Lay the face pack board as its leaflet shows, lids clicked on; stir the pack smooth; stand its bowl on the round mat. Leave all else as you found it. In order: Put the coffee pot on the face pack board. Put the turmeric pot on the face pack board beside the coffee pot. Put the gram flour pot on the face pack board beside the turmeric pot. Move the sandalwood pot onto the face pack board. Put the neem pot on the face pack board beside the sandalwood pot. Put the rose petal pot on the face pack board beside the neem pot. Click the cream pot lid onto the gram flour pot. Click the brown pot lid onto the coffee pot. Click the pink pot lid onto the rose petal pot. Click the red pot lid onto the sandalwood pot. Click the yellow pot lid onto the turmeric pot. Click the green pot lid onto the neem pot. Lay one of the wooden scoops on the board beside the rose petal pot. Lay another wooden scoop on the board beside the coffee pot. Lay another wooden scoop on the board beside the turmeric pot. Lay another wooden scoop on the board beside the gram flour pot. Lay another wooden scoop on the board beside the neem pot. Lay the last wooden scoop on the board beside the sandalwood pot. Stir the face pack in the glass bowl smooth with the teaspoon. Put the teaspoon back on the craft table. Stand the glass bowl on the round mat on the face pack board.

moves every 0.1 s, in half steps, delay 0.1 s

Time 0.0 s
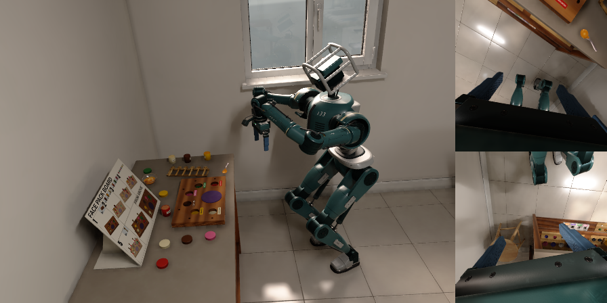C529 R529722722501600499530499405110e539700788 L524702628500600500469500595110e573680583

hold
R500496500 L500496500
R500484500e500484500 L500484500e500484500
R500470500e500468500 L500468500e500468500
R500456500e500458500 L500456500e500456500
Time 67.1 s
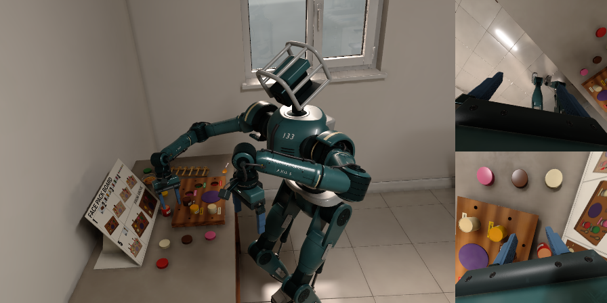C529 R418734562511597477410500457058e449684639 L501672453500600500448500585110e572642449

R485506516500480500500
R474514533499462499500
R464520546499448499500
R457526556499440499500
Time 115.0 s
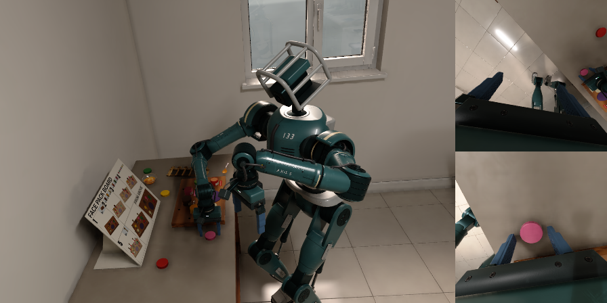C529 R460755534499600499400499500064e452695609 L501672453500600500448500585110e572642449

hold
hold
R500500500500500500471
hold
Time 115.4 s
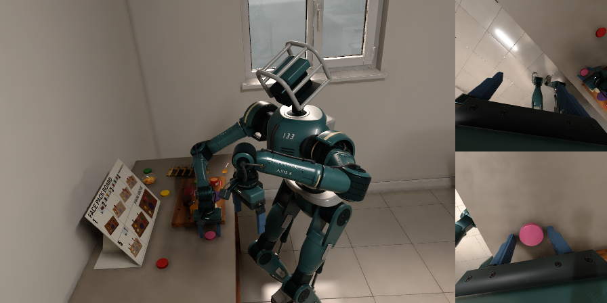C529 R460757534499600499400499500063e452696609 L501672453500600500448500585110e572642449

hold
hold
hold
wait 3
R499490504
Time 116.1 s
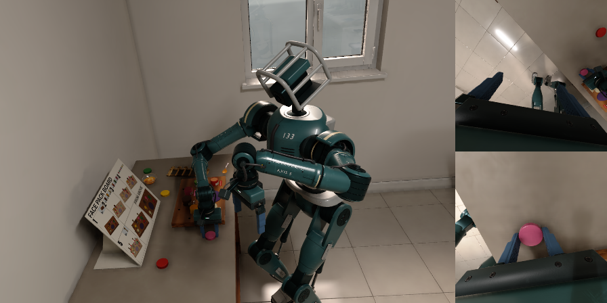C529 R460757534499600499400499500045e452696609 L501672453500600500448500585110e572642449

R496480510
R491466524
R484458543
R477450564
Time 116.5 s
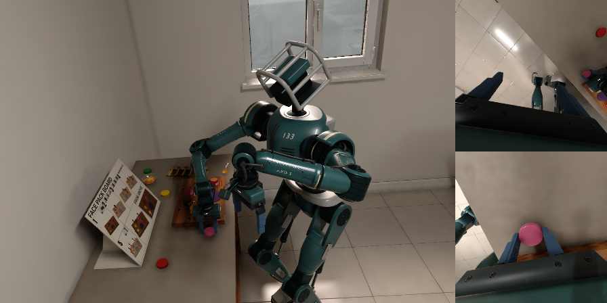C529 R459752537499600499400499500045e451695611 L501672453500600500448500585110e572642449

R471448580
R465454594
R463460600
R460468606501502499500
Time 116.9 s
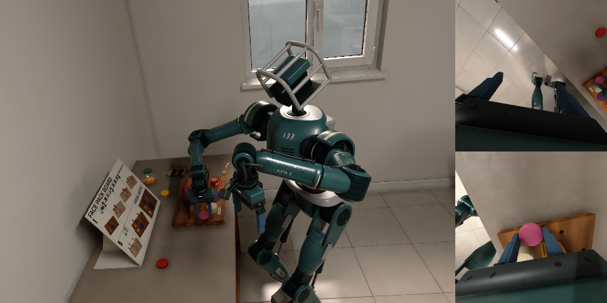C529 R452742555499600499400499500045e449689627 L501672453500600500448500585110e572642449

R457474608
R459480607
R457482606
R459492604
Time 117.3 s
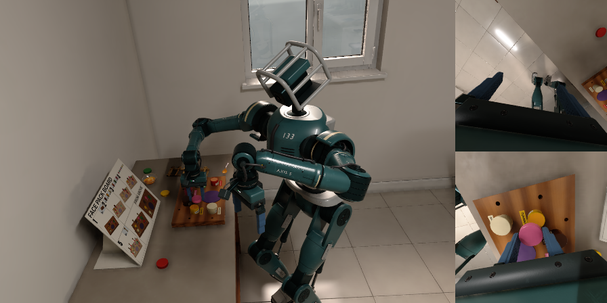C529 R444737577499600499400499501045e452683649 L501672453500600500448500585110e572642449

R459502604
R461512601
R463518594501502501500
R472522576
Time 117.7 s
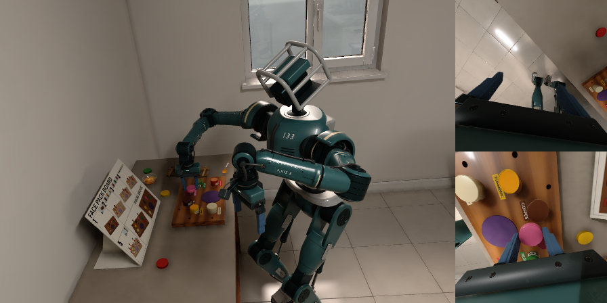C529 R436737598499600499400499501045e461677666 L501672453500600500448500585110e572642449

R479522554
R489520529
R496516513
hold
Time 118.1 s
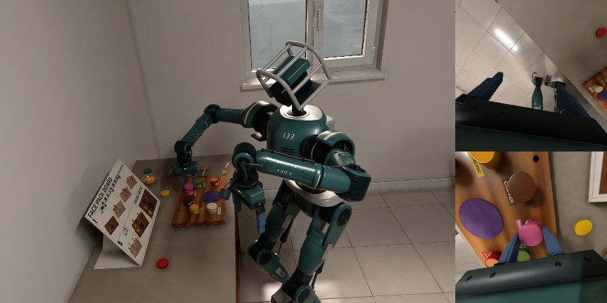C529 R432742607499600500400499501045e466675673 L501672453500600500448500585110e572642449

hold
R500500500
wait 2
R497502500
R494504500499500499500
R496506499
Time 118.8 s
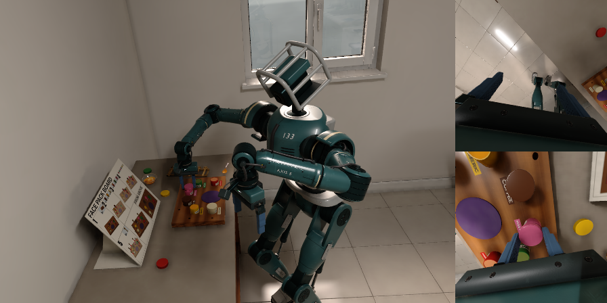C529 R431743608499600500400499502045e466675673 L501672453500600500448500585110e572642449

R499506499
R500508500
R500510500
R500512500
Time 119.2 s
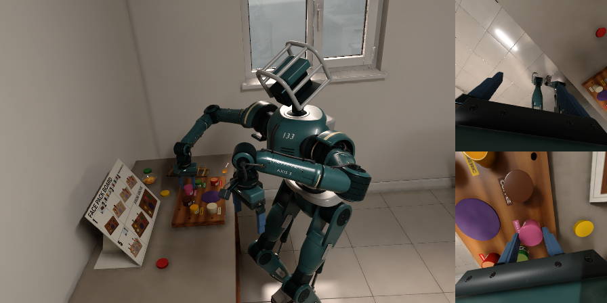C529 R431744608499600499400499502045e466675673 L501672453500600500448500585110e572642449

R501514499
R500510500
R500510500
hold
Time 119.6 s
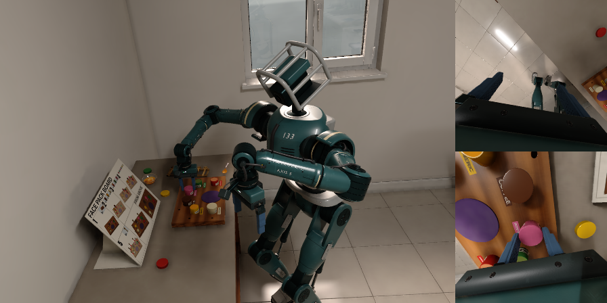C529 R431745608499600499400499502045e466676672 L501672453500600500448500585110e572642449

R500508500500500500519
hold
hold
hold
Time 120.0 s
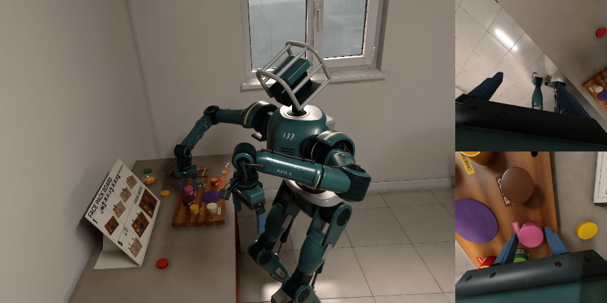C529 R431747608499600499400499502059e466676672 L501672453500600500448500585110e572642449

hold
hold
R500490500
R498478496
R497464480497504500500
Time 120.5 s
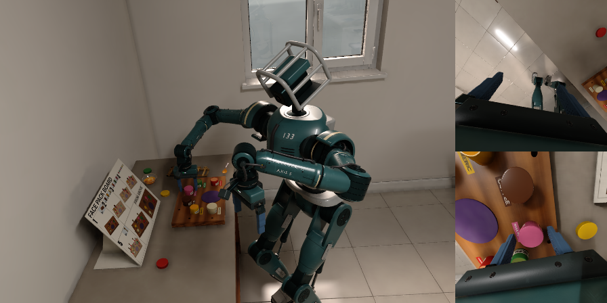C529 R431746608499600499400499502064e466676672 L501672453500600500448500585110e572642449

R495458462496508499500
R491460437494512500500e471498467
R488466414490516502500e462506450
R485476394487520502500
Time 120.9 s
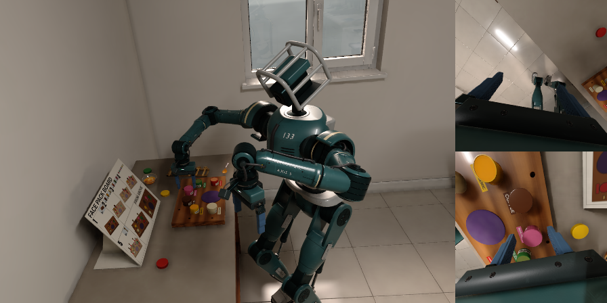C529 R430738600499600497400499507064e463676669 L501672453500600500448500585110e572642449

R483486387487522502500
R482494380486524503500
R482498380486524503500
R482504380486524503500
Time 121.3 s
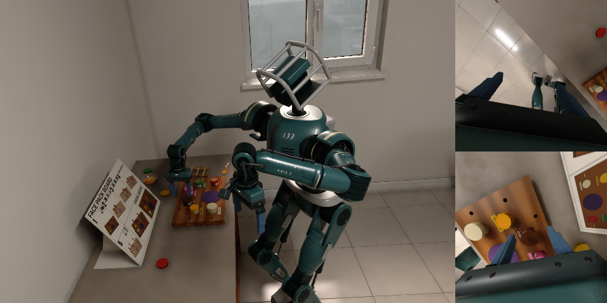C529 R426735577496599488402499522064e454680654 L501672453500600500448501585110e572642449

R483508384486522506500
R482510386486522506500
R479510386486524506500
R479514386487524507500
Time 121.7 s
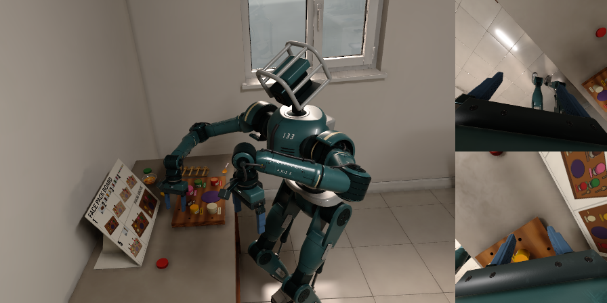C529 R423736553491597480407499538064e449685636 L501672453500600500448501585110e572642449

R479518386487524507500
R480524387487522507500
R480528387488522510500
R482532386488522510500
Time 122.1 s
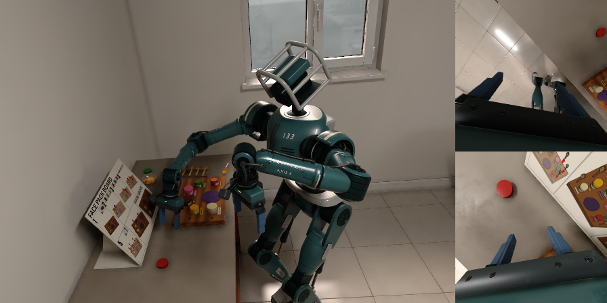C529 R419739529483595473415500553064e448688616 L501672453500600500448501585110e572642449

R483530390489524509500
R484528401490522510500
R484526415492518509500
R487520441493512507500
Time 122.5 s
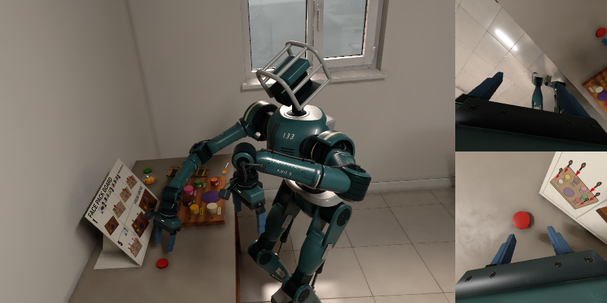C529 R415746506473592470425500566064e454691594 L501672453500600500448501585110e572642449

R492514465
R494506486499502504500
hold
hold
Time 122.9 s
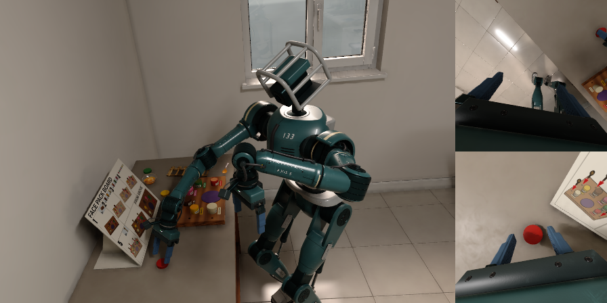C529 R414749497469590469429499570064e459691584 L501672453500600500448500585110e572642449

R499502501
R500504500
R500516500
R499528499
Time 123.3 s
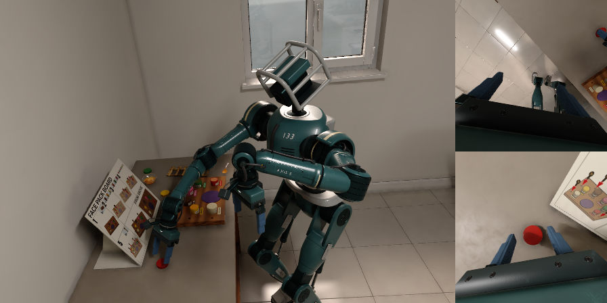C529 R414749498468590469429499570064e459691584 L501672453500600500448500585110e572642449

R499534499
R499530499
R500520500
hold
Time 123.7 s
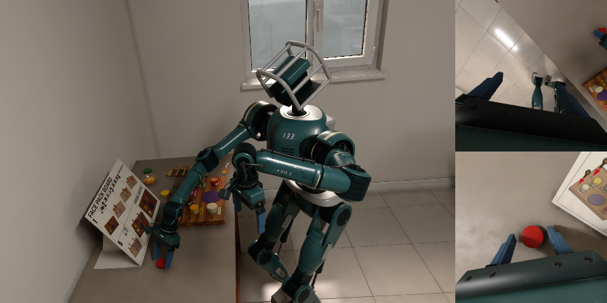C529 R413755497468590469429499570064e461693582 L501672453500600500448500585110e572642449

hold
R500500500500502500470
hold
hold
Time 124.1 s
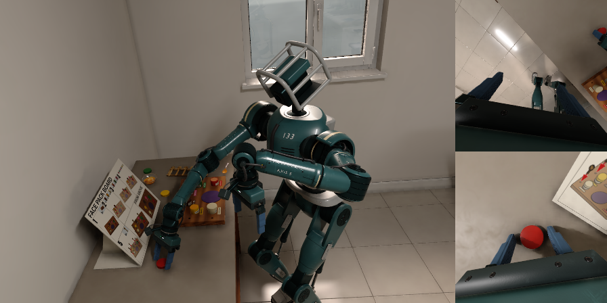C529 R413756497468590469429499571062e461693582 L501672453500600500448500585110e572642449

hold
hold
hold
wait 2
R502490504500498500500
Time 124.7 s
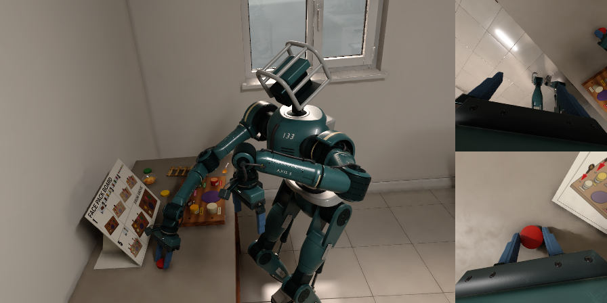C529 R413756497468590469430499571045e461693582 L501672453500600500448500585110e572642449

R506480511500494500500
R511468529500484500500
R520464552499474499500
R527464576499462499500
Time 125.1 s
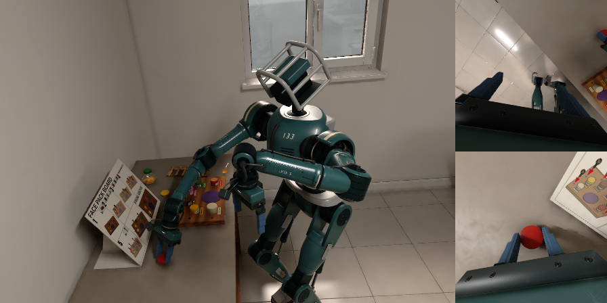C529 R415751501470590467424499565045e458693587 L501672453500600500448500585110e572642449

R536470593501454499500
R542472604501448499500
R546474605501448499500
R546478605500448497500
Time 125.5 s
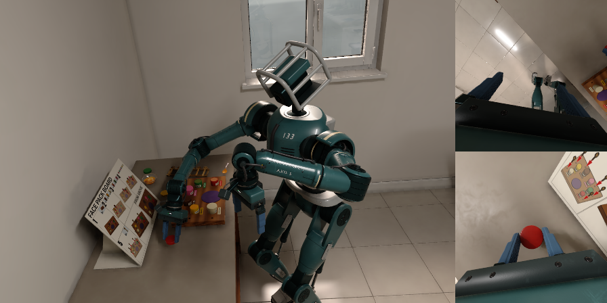C529 R423745521482590459407499538045e450692613 L501672453500600500448500585110e572642449

R546480605500448497500
R548484609501446499500
R551486609500446500500
R548488609500446500500
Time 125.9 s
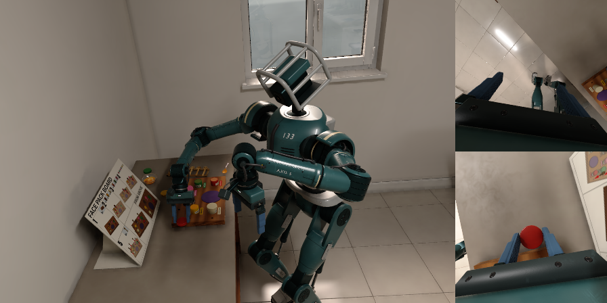C529 R432740543498590456400499501045e450690637 L501672453500600500448500585110e572642449

R545490612501448499500
R545488612500448497500
R549488613500446497500
R548490615501446499500
